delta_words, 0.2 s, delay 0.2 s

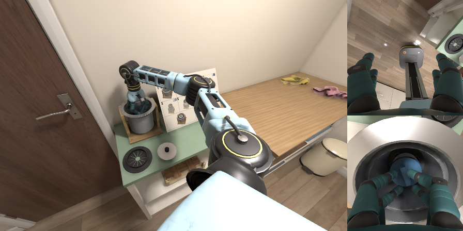R -183 428 520, 0 100 0, -82 0 -58, 14, tips 17 -19 130, 19 11 128, -19 21 131, -19 -12 128. L -402 236 51, 0 100 0, 57 0 82, 112, tips 19 66 131, 19 -66 131, -19 -66 131, -19 66 131. Base. Head -56 41. Camera 567, 0 66 75, 100 0 0

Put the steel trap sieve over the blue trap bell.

R right 52 up 69 near 3 tipaway 0 open 12t501498501i500510502m500501500r500491502 L right 0 tipaway 0 B500500500
